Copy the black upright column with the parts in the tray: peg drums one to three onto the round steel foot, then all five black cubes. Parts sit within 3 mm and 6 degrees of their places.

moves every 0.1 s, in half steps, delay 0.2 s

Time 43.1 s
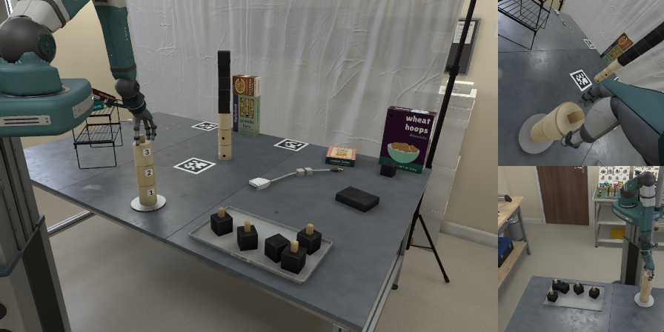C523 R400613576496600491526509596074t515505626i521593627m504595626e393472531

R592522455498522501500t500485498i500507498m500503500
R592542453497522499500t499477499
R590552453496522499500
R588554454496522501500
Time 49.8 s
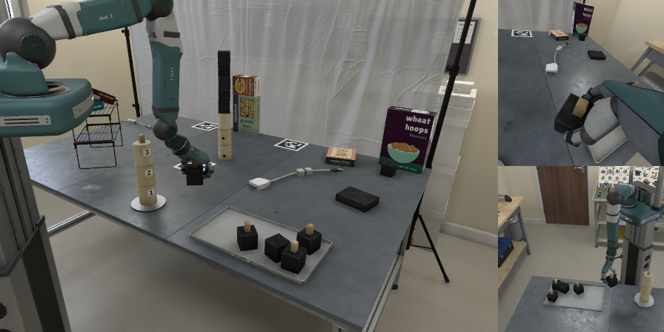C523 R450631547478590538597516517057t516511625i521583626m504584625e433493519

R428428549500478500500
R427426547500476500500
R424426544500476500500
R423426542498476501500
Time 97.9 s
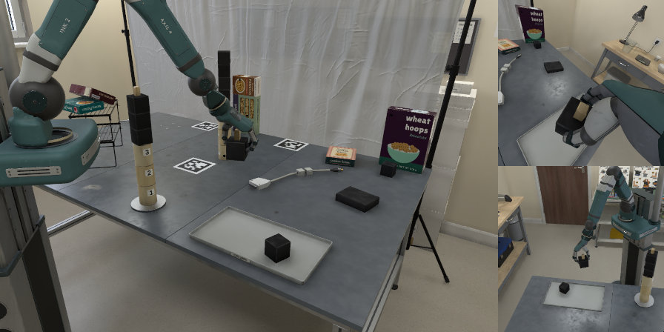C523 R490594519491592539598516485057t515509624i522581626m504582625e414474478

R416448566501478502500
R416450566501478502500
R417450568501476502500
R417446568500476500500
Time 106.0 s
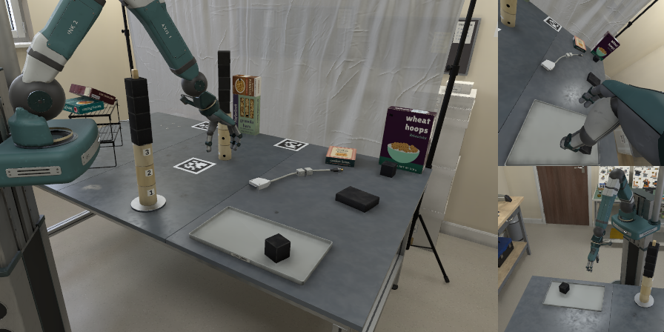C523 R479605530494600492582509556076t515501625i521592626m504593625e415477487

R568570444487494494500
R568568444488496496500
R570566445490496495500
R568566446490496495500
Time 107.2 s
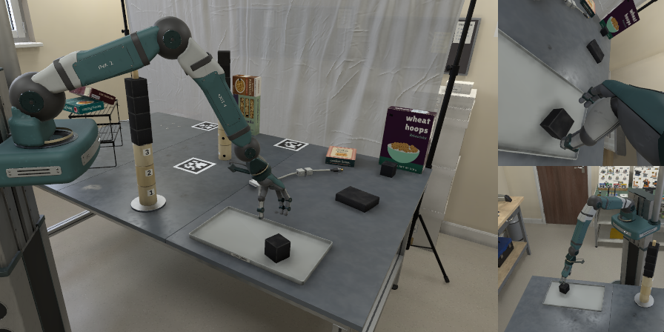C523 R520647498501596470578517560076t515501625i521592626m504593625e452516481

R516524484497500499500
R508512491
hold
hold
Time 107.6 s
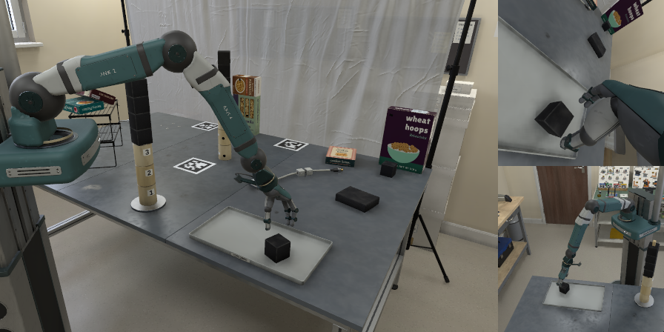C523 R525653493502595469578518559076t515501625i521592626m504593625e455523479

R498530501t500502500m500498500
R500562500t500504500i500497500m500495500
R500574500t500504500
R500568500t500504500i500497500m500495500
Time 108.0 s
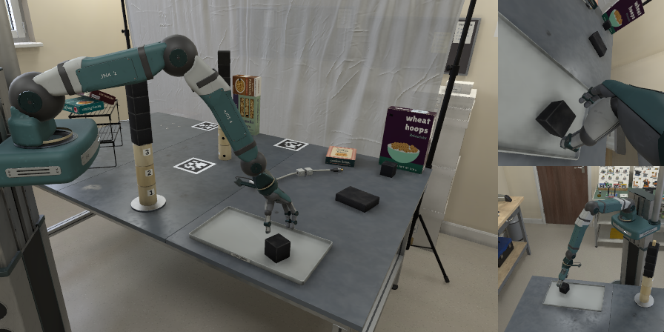C523 R525657493502595469578518560075t515502625i521592626m504592625e456526479

R498550501t500504500i500497500m500495500
R498530501t500504500i500497500m500495500
R498516501t500504500i500497500m500495500
R500508500t500504500i500497500m500495500
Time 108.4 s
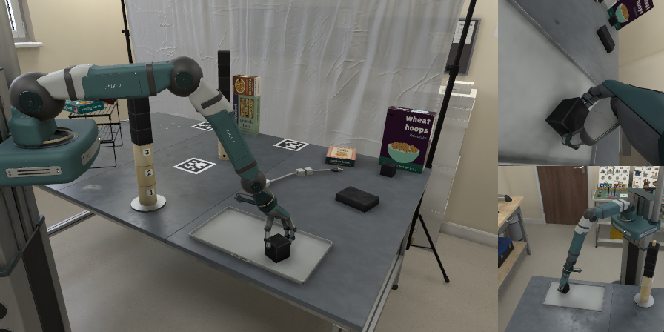C523 R525670493502595469578518559065t515507625i521588626m504585626e459538480

R500504500t500504500i500497500m500495500
Rt500499500i500496500m500500499
hold
Ri500496500
Ri500496500
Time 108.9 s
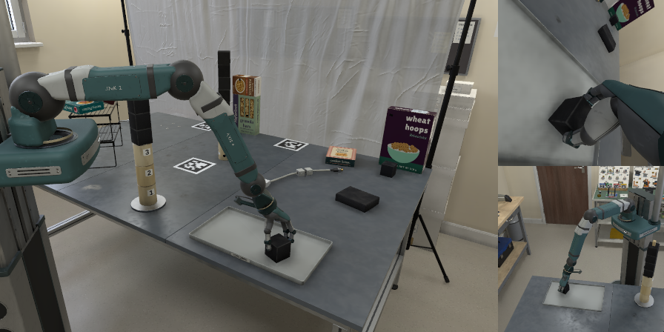C523 R525672493503595469578517560059t515508625i521583626m504582625e459540480

Rt500502500i500500499
R501500502t500506500i500499500m500499501
hold
R500500500i500497500m500498500
hold
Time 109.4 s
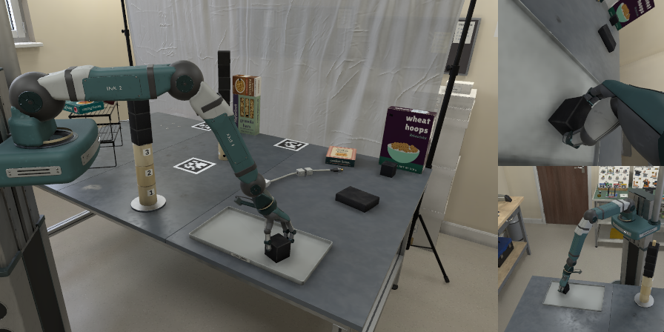C523 R525672493503595469578517560059t515508624i521582625m504582625e459540480

Ri500496500
hold
Ri500497500
hold
R502500499506512504500
R503500497511524507500
R503500497513528508500
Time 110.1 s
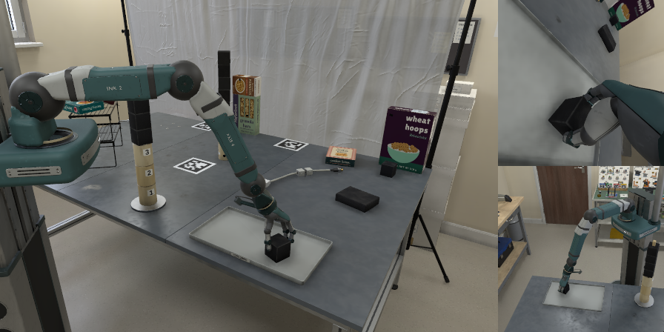C523 R525672494502595469579517559057t515509625i521582626m504581625e459540480

R503500497513530508500
R503502497513530508500
R503502495515530506500
R503502495514530504500
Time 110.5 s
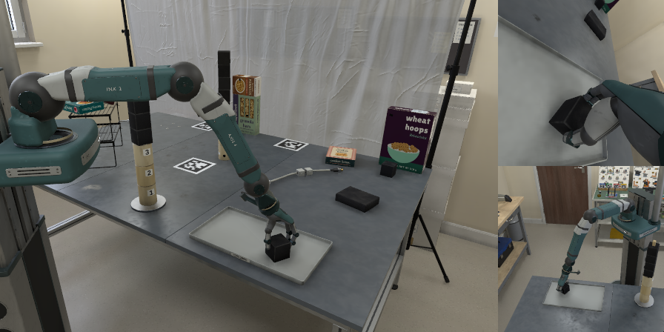C523 R525672493491598480589517542057t515509625i521582626m504581625e459541479

R501502496514530504500
R501502496514530504500
R501502496514530504500
R501502496514530504500
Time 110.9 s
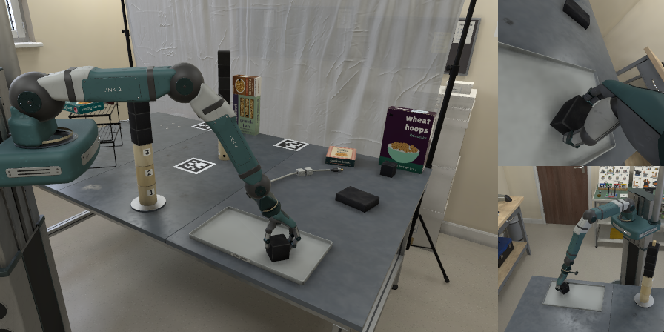C523 R525672493484599494596517523057t515509624i521581626m504582625e459542477

R501504496515530501500
R500504494515530501500
R498502494515530501500
R498502494516530499500
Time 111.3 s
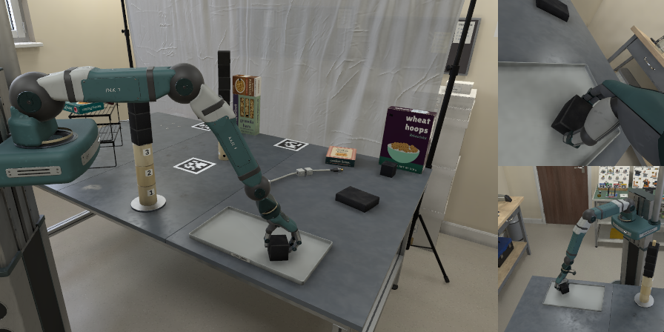C523 R526672493483598508599517502058t515509624i521581626m504582625e460542476

R499502496516530497500
R499502496516530497500
R498502494516530497500
R496502495518528496500t502505500m500497500
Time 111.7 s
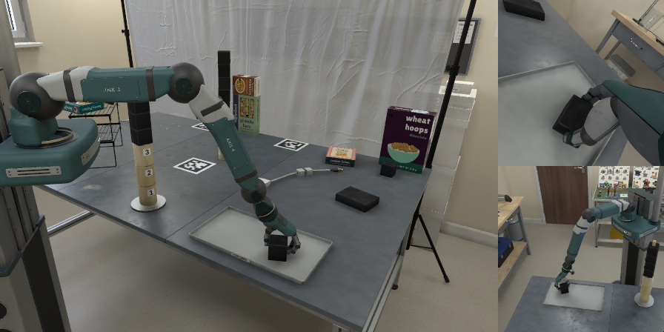C523 R525672492487596523597517482058t515509624i521581626m504582625e460541475

R496502495517528494500
R497502497517528494500
R497502497516526492500
R497502497513518494500
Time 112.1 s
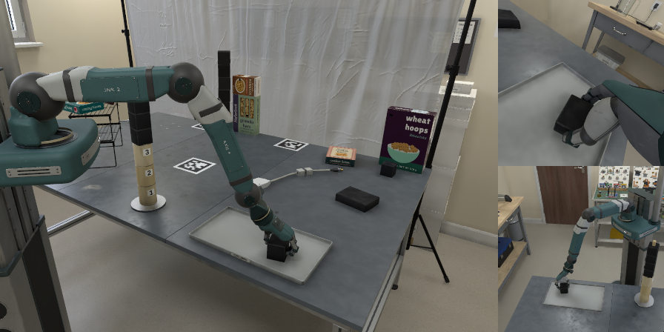C523 R525672492497593537592517464058t516509625i521581626m504582625e460541474

R497500499509512497500
R498480501t499505500
R497456503
R489436510500498500500
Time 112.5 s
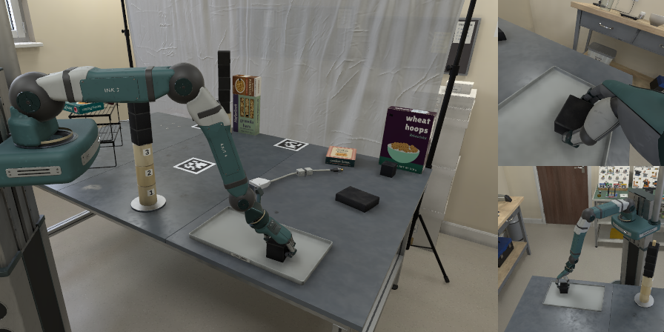C523 R525672492506589545587518454058t517509625i521581626m504582625e460541473

R475424521500494500500
R461418534500492500500
R450416546500490500500
R445416550500488500500
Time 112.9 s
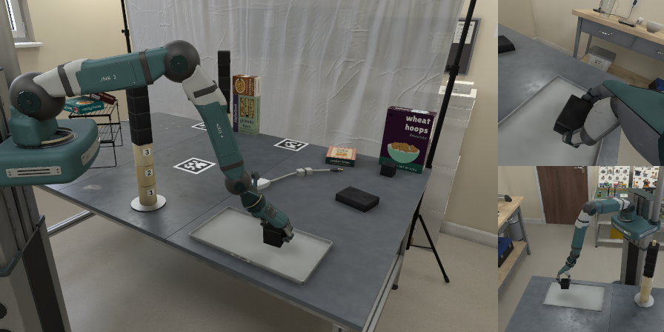C523 R521657494505589545588517456058t516509625i521581626m504582625e458528474

R446418552498486501500
R442420553498484501500
R438420554499484503500
R437420557501484502500
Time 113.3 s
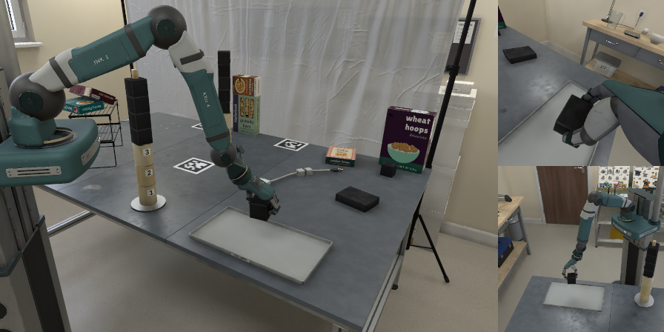C523 R510639504502589545592516464058t516509625i521581626m504582625e450510479

R437422559500484500500
R435424557500484500500
R434426556499482503500
R434426556499482503500
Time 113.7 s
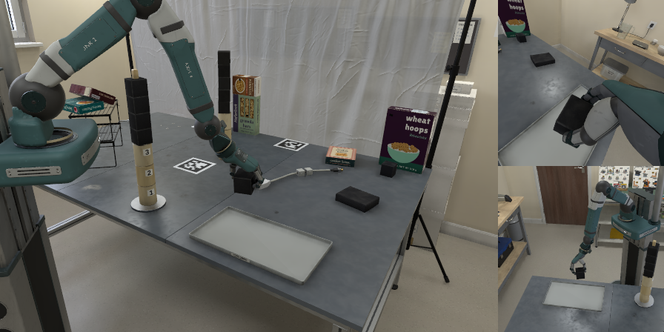C523 R496622515497589545595516474058t516509625i521581626m504582625e437493483

R435426553498482501500
R435426553500482500500
R434424554500480500500
R429424553498480501500
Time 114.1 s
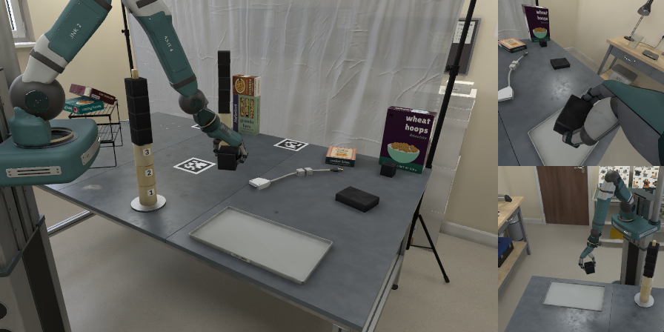C523 R482606525491590543598516487057t516509625i521581626m504582625e422480484

R427424554498480501500
R428424556500480500500
R428426557501478502500t498505500
R430426555499478503500
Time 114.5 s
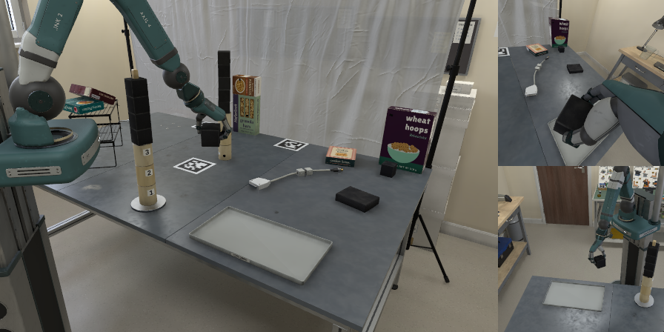C523 R469592534486590541599516499057t516509625i521581626m504582625e405470481

R429424553498478501500
R428424551500478500500
R427424552500478500500
R423424555500476500500
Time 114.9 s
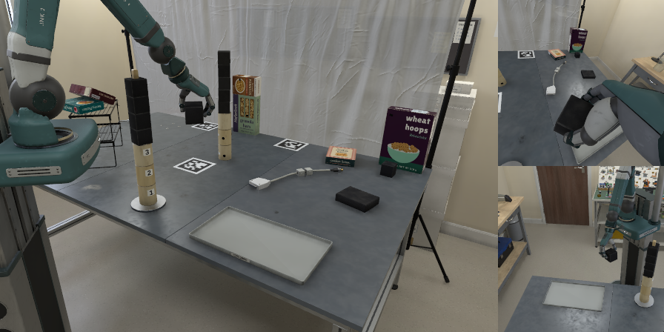C523 R453574546479590537597516516057t514509625i521581626m504582625e389465474

R423424555500476500500t501505500
R422422551501478502500
R421422547501478502500
R420422545500476500500
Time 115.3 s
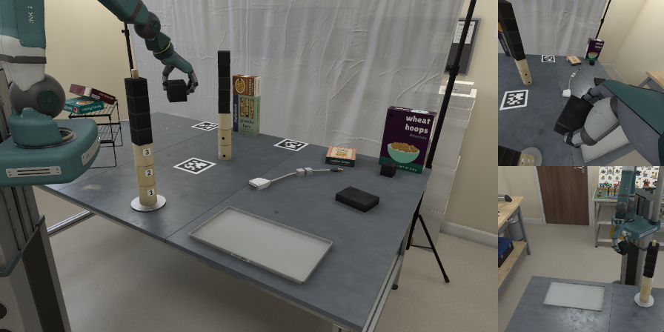C523 R437557556474591533593515532057t515509625i521581626m504582625e379463466

R421422547500476500500
R421424547498478501500
R422426545500478500500
R423432542500478500500
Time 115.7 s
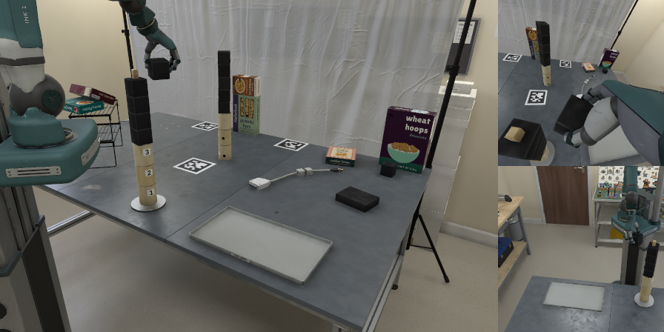C523 R422541564469591528587515547057t515509625i521581626m504582625e375463459

R428444538500480500500
R435468534500484500500
R444492529501486502500
R461514521500490500500
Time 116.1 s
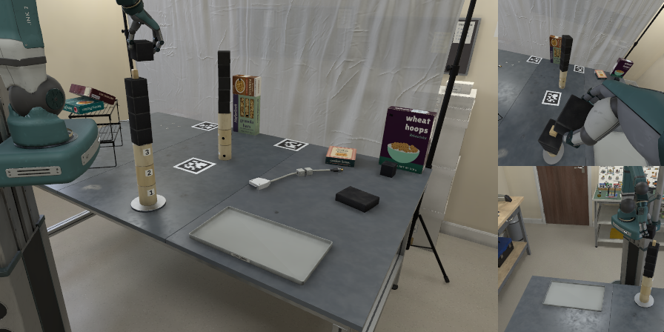C523 R407528572465591523579515560057t515509625i521581626m504582625e374463458

R477528512500494500500
R487530506
R492526503
R496516501
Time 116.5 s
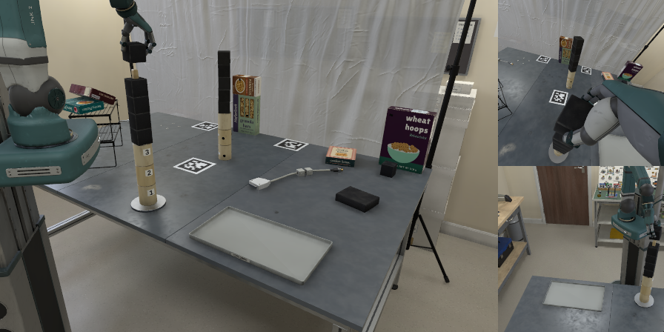C523 R400532576464591520575515565057t515509625i521581626m504582625e375463460

hold
R500500500500500500500
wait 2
R502504499
R504510499498500501500
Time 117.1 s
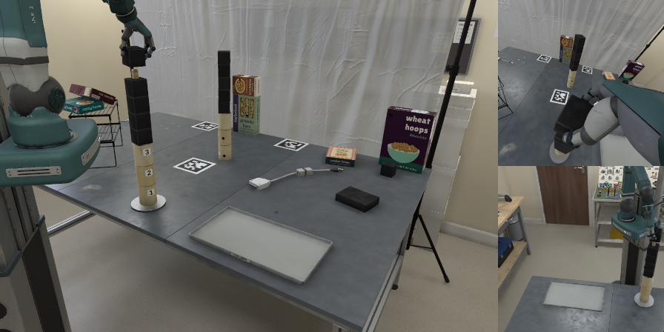C523 R400535576464591520575515565057t515509625i521581626m504582625e376463461

R503512497496500501500
R503510497496502501500
R501510497
R499510498
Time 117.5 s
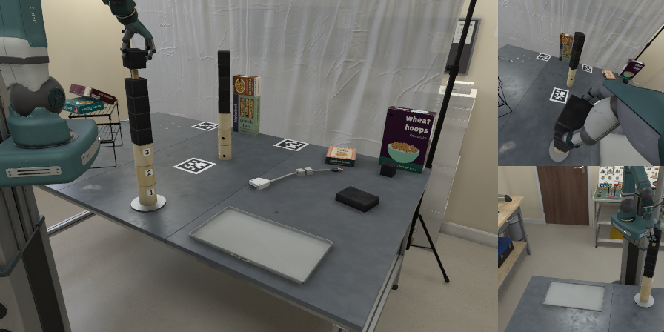C523 R400537576463591519575517564057t515509625i521581626m504582625e376463462

R499508498
R500508500
R499508503500498500500
R495508504
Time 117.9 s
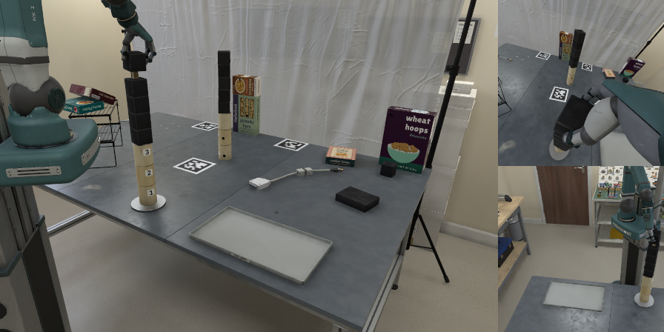C523 R400539575463591519575517564057t515509625i521581626m504582625e376463463

R497506503
hold
R500500500
hold
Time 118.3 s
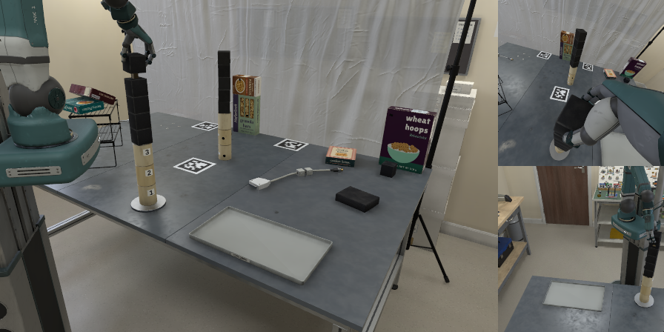C523 R400540576463591518574517565057t515509625i521581626m504582625e376463464

hold
R499500504
R498500507
hold
R501500502
hold
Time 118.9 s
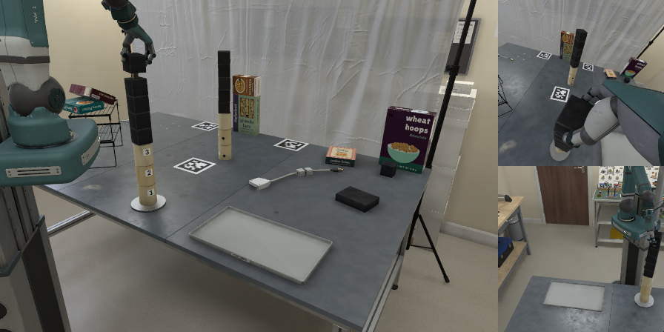C523 R399540577463591518574517565057t515509625i521581626m504582625e377463464

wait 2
R497500499
R494500496500498500500
R494500494
R496500495t501505500
R496498495
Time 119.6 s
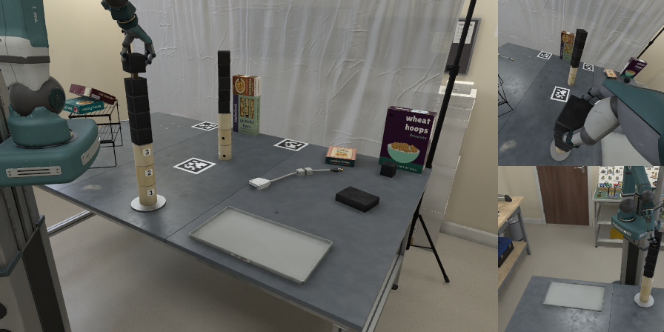C523 R399540577463591518574517565057t515509625i521581626m504582625e376463464

R496498495
hold
R497500499
hold
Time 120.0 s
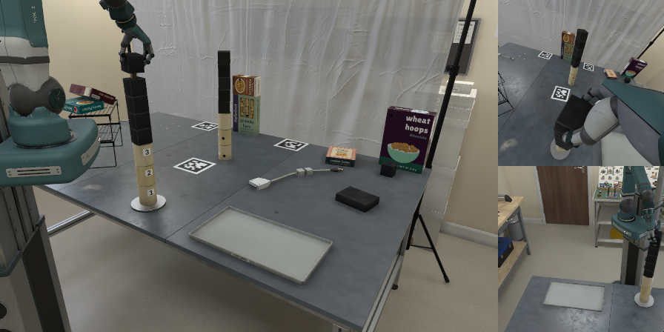C523 R398540575463591518574517565057t516509625i521581626m504582625e376463463

hold
Rt500504500i500499500
R498500501t500502500m500499500
R503504501499498498500t500499500i500501500m500501500
R506506500497498499500t500497500i500503500m500503500
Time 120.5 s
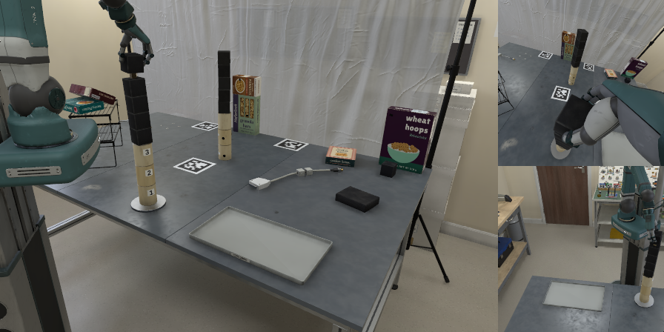C523 R398540575463591518574517565057t516509625i521581626m504582625e376463463

R508508497497498499500t500495500i500505500m500505500
R508508497t500491500i500510500m500510500
Rt500495500m500508500
hold
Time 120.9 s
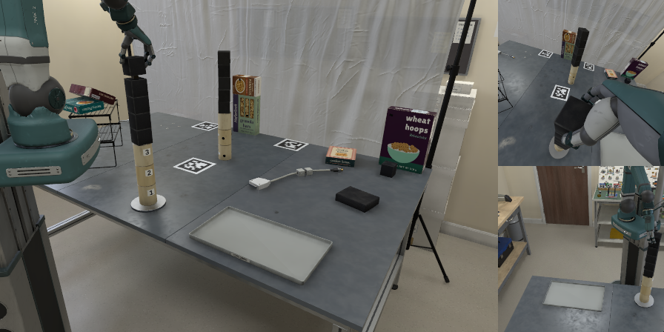C523 R399542575464592516573517566065t516505625i521585626m504586625e376463464

Rt499500500m500501500
hold
Rt499504500i500496500m500495500
Rt500504500
Rm500495500
Rt500503500i500496500m500495500
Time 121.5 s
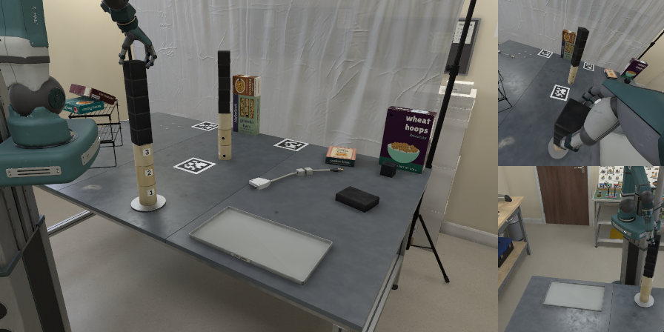C523 R399542575464592516573517566075t515502625i521591626m504591625e376463464

Rt500503500i500496500m500495500
Rt500503500i500496500m500495500
Rt500503500i500496500m500495500
Rt500504500i500496500m500495500
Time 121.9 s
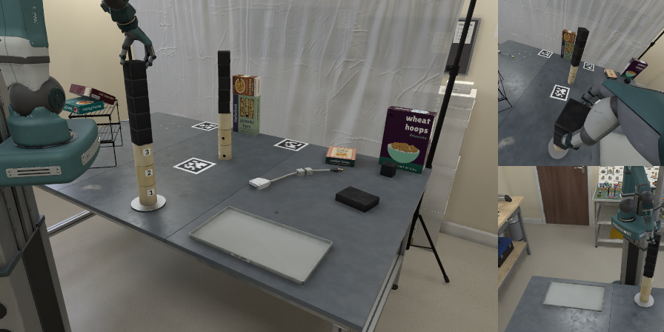C523 R399542575464592516573517566064t515506625i521586626m504585625e376463464

Rt500499500i500495500m501500500
R500500500i500495500m500501500
Ri500495500
Rt500504500i500499500m500498500
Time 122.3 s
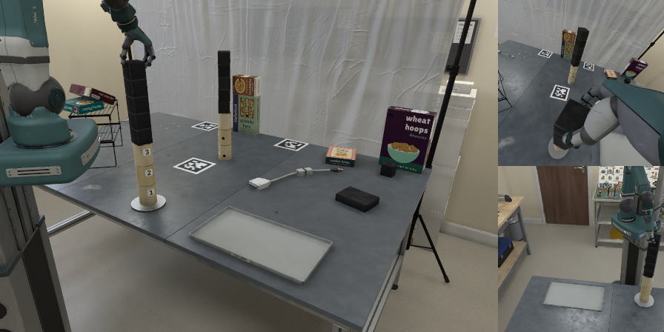C523 R399542575464592516573517566059t515507625i521580626m504582626e376463464

Rt500507500
Rt500505500
Rt501500500m500501500
R500502500t500497500i500499500m500502500
Rt500494500i500502500m500504500
Rt500493500i500504500m500506500
Rt500493500i500513500m500510500
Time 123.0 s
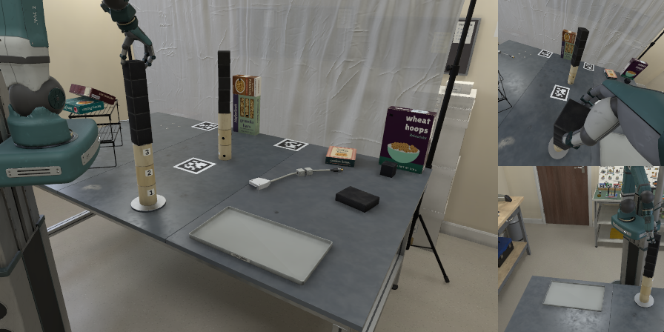C523 R399542575464592516573517566060t515506625i521580626m504582626e376463464

Rt500498500m500507500
Rt500501500
R502496499t500495500i500509500m500508500
R505480496500500500500t500488498i500513498m500514499
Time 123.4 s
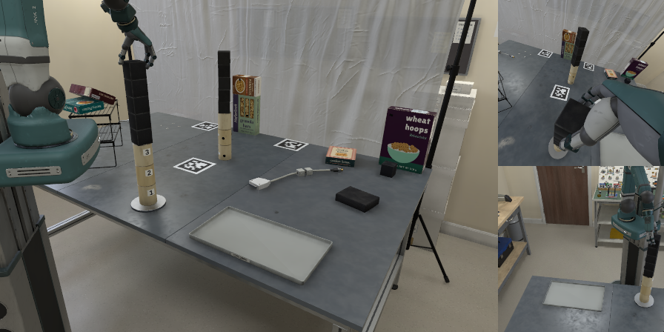C523 R399542575464592516573517566077t515499625i521591626m504592626e377463464

R513460494500504500500
R534448487500508500500
R554448480500514500500m500502500
R577460470500520500500t500499500
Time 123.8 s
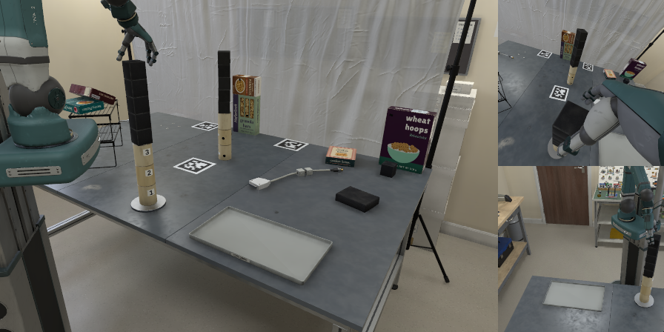C523 R400539575464592516573517566095t515492624i521602625m504602625e376463462

R593476463500524500500
R599488461500526500500
R598494459500526500500
R592498461497522499500
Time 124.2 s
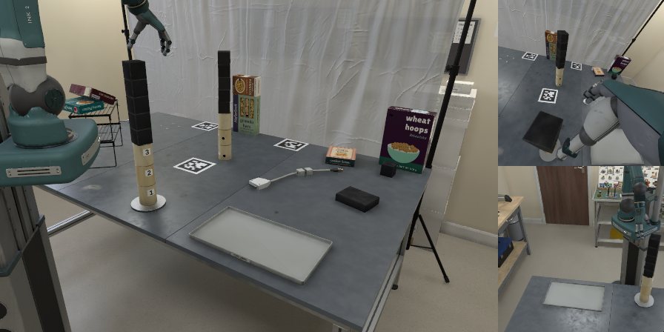C523 R416529569466592522582517554096t515488623i521606624m504606625e375463460

R582498467499518498500
R567500474499516498500
R552502479500512500500
R531502485500508500500
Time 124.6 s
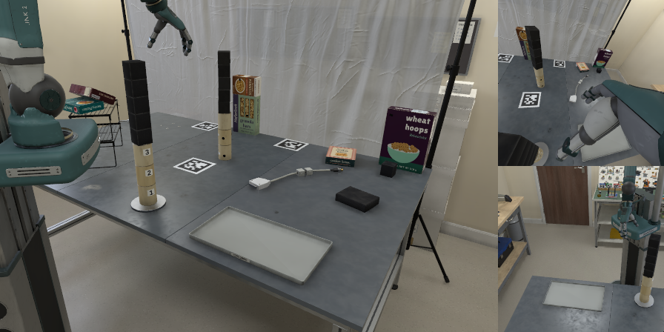C523 R434528562470592527590518539096t515488623i521606624m504606625e375463461

hold
hold
hold
hold
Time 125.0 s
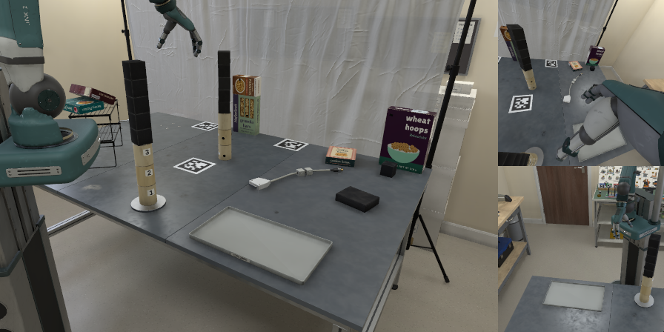C523 R441528559472592529593518534096t515488623i521606624m504606625e376463462

hold
hold
hold
hold
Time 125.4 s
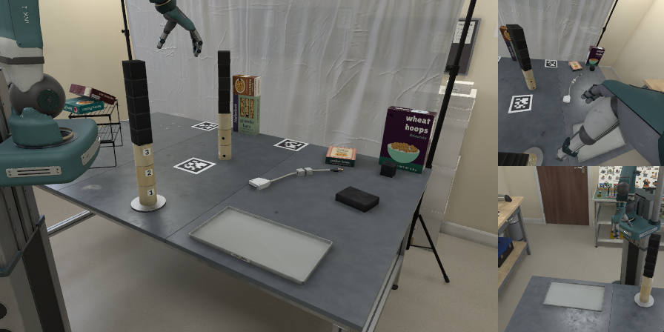C523 R441528559472592529593518534096t515488623i521606624m504606625e376463462

hold
hold
hold
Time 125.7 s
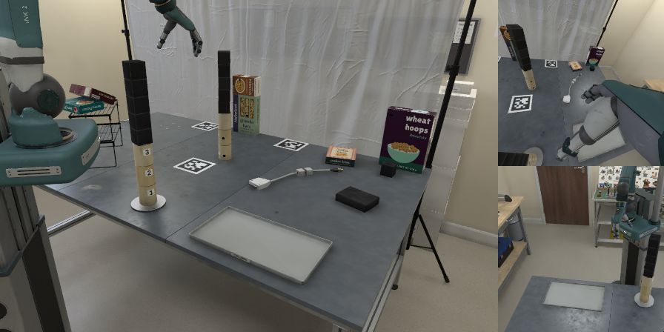C523 R441528559472592529593518534096t515488623i521606624m504606625e376463462

hold
hold
hold
hold
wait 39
done
